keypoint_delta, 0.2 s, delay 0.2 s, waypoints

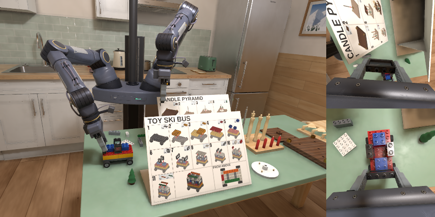R -226 449 736, 32 94 9, 27 0 -96, 63. L 14 238 815, 1 100 0, 2 0 -100, 63. Base. Camera 1298, 2 34 94, 100 -6 0

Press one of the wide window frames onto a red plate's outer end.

R501500500502500490496500509 L394535497494500509502500489 B500500500
